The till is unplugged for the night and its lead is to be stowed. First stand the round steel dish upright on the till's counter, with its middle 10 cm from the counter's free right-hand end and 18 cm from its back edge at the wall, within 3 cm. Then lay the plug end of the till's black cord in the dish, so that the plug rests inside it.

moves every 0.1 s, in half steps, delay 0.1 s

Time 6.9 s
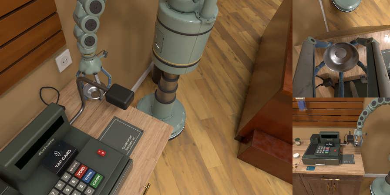C553 R451693399502599490499490401096t500447692i551483691m532544691r468545692l449484691e472570428

R479512470
R486508480
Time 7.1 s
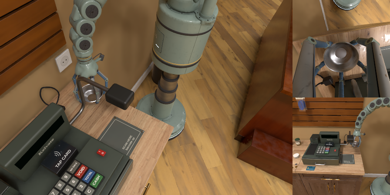C553 R448694396502599489498489401096t500447692i551483691m532544691r468545692l449484691e472573425

R496504491
hold
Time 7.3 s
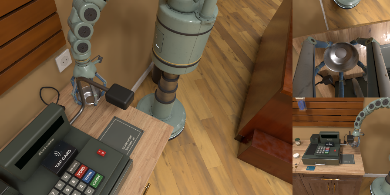C553 R447695394501599489498490401096t500447692i551483691m532544691r468545692l449484691e472575422

hold
R498508490
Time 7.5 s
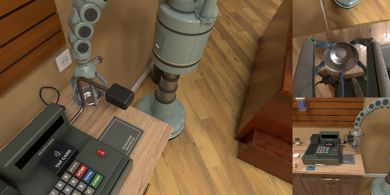C553 R447695394501599489498489401096t500447692i551483691m532544691r468545692l449484691e472576422

R496518482
R496522482501500502500
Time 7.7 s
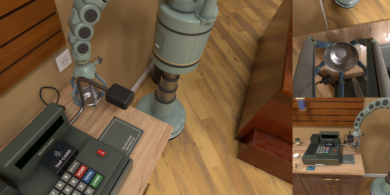C553 R447696393501599489498489401096t500447692i551483691m532544691r468545692l449484691e472576422

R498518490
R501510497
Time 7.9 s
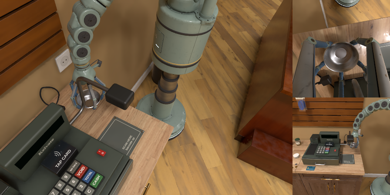C553 R446698391501599490498490401096t500447692i551483691m532544691r468545692l449484691e473579419

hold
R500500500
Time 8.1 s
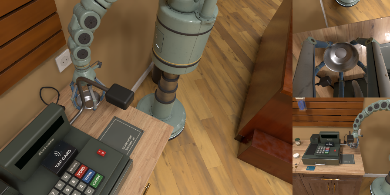C553 R446699391500599490498490401092t500450691i549484691m531543691r469543691l451484691e473580419

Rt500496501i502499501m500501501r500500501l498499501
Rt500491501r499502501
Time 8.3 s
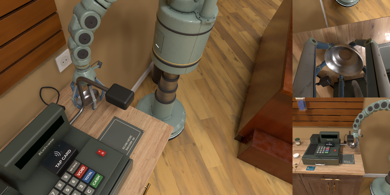C553 R446699391500599490498490401084t500454691i545485691m529540691r471540691l455485691e473580419

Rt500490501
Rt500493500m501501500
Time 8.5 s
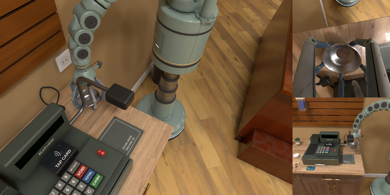C553 R446699391500599490498490401091t500447692i549484692m530542692r470542692l452484692e473580419

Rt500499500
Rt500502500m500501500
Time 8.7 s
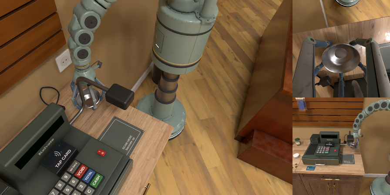C553 R446699391500599490498490401094t500443692i549484692m530542692r470542692l451484692e473580419

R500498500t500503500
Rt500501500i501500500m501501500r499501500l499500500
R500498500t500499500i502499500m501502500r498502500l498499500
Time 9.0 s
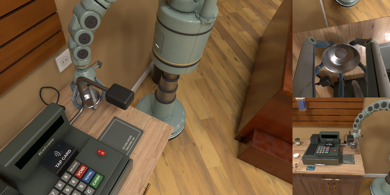C553 R446699391500599490498490401093t500446692i549484692m531542692r470542692l451484692e473580419

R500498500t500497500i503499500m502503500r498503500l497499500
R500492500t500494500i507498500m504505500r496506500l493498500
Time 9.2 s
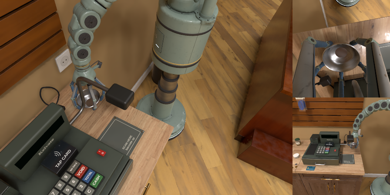C553 R446699391500599490498490401095t500446692i550484692m531543692r469543692l450484692e473580419

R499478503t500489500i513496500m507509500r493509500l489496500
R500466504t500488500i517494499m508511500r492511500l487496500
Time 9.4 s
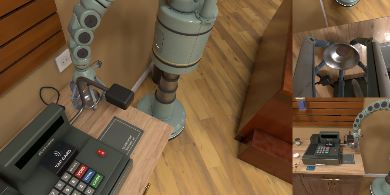C553 R446698391500599490498490401103t500441692i555482692m534546692r466547692l446482692e473579419

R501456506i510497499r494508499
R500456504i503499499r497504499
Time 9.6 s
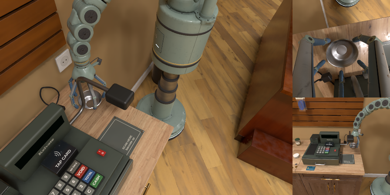C553 R446694392500599489498489401121t500433692i566478692m539554692r461554692l437480692e473576420

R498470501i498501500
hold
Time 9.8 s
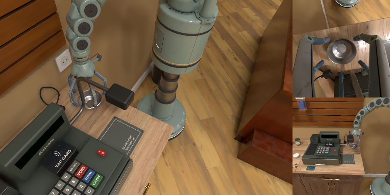C553 R446689392500599489498489401126t500431692i567478691m540556692r459556691l435479692e473572422

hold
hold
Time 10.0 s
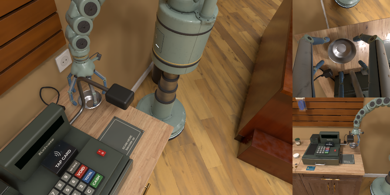C553 R446689392500599490498490401126t500431692i566479691m541556692r459556691l435479692e473571422

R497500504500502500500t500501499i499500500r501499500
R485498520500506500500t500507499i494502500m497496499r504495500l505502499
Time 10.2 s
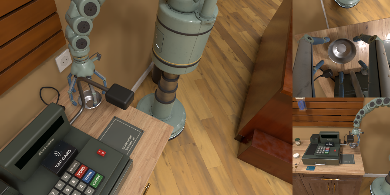C553 R446689392500599490498490401126t500431692i566479691m541556692r459556691l435479692e473571422

R469496539499512503500t500512499i488504500m494491499r507490500l510503499
R454496539498518505500t500510500i488504500m493491500r507490500l511503500
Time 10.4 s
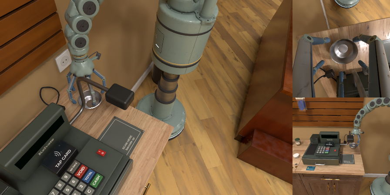C553 R444689395500599490495490401119t500435691i563480691m539554691r461553691l437480691e472571423

R450496526498522505500t500506500i488504500m492490500r507490500l512504500
R449496500501524506500t500503500i488504500m493490500r507490500l512504500
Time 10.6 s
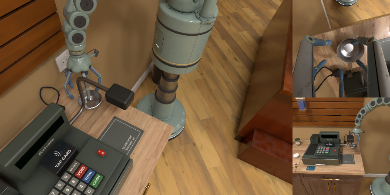C553 R441688398497599489490488401106t500442691i556482691m535548691r465548691l443482691e470570427

R450496477501524506500t500504500i489504500m493490500r507490500l511504500
R456498459499522507500t500507500i489504500m493490500r507490500l511504500
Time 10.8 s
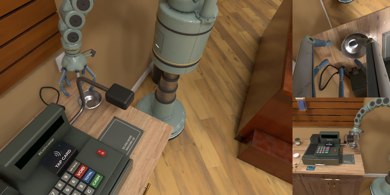C553 R434688398494599489480488403092t500444691i547485691m530541691r471540691l452485691e469571427

R457496451498518505500t500511500i495501500m497496500r503496500l505501500
R464500451498516505500t500512500i495501500m497496500r503496500l505501500e510540456
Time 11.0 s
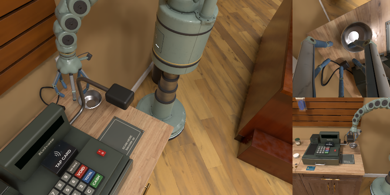C553 R430687394492599489474487404083t500447691i542486691m527537691r474536691l457486691e469574424

R462498447499514507500t500500501i499500500m499499500r501499500l501500500e514542458
R467500453498514505500t500503500i491503499m494492499r506492499l509503499
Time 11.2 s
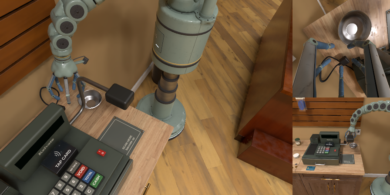C553 R425687388490599489468487406072t500457691i539487691m525534691r476533691l460487691e469578419

R466500461498512505500t500502500i499500500m499499500r501499500l502501500
R470502470498508505500t500505499
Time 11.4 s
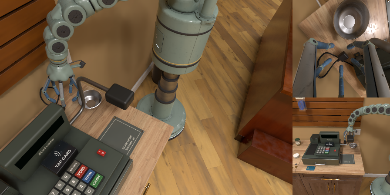C553 R421687384489599490463486408067t500455691i535489691m522530691r478530691l464488691e470583415

R482500475497506504500t500501500i501500500m501501500r499501500l499500500
R490502489t500504500i493502499m495494499r504494499l507502499
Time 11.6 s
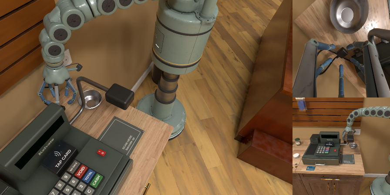C553 R419687381488599490462486409066t500458691i536488691m523531691r478530691l464488691e470587413

R496500495t500501500i501500500m500500501r499501500l499500500
Rt500503500i498501500m499498500r501498500l502501500
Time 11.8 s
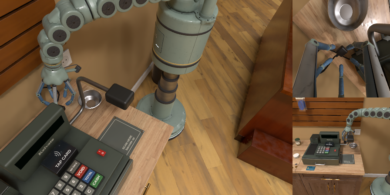C553 R417687379487599489460485410061t500460691i533489691m521528691r480528691l467489691e469590413

Rt500500501i505498501m503504501r497504501l495498501
hold
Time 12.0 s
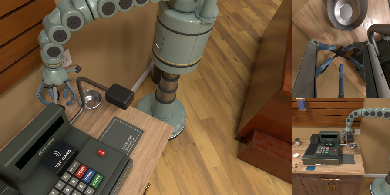C553 R418687379487599489460485410063t500460691i535489691m521529691r479530691l465489691e469590413

R497510499
R494532496
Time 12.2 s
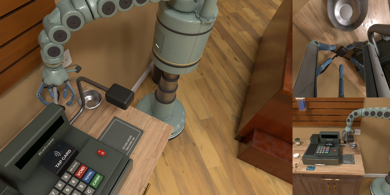C553 R418687379487598489460484410065t500461692i537488692m523531692r477531692l463488691e469589413

R494546496t500500499
R496548495
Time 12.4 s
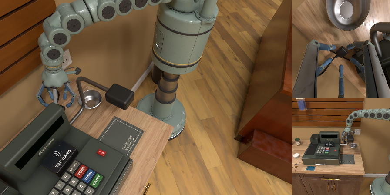C553 R417690379487599489460485410066t500461692i537488692m523532692r477531692l463488692e469593412

R493536494e489528505
R495532498e490520507
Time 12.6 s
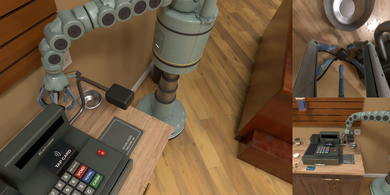C553 R417696378487599489460485409066t500461691i537488692m523532692r477531692l463488692e468599412

R495518498e494510505
Re495504503
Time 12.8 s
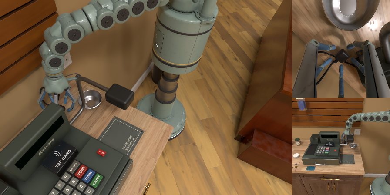C553 R416698378487599489460485410066t500461691i537488692m523532692r477531692l463488692e467601413

R499500498
R500498500500500500500
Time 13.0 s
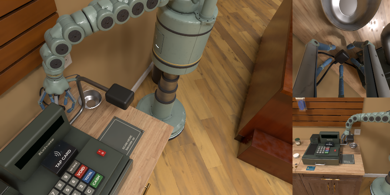C553 R415699378486598489460484410066t500461691i537488692m523532692r477531692l463488692e467602413

hold
hold
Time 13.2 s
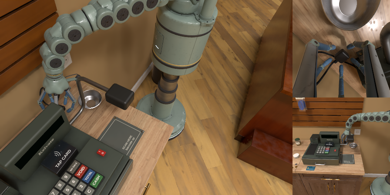C553 R416699378486598489460484410066t500461691i537488692m523532692r477531692l463488692e467602413

hold
R501502502
R501504502
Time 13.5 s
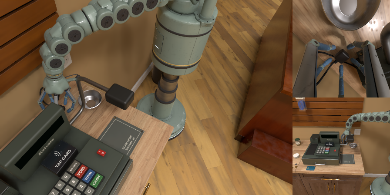C553 R416699378486598489460485410066t500461691i537488692m523532692r477531692l463488692e467602413

hold
hold
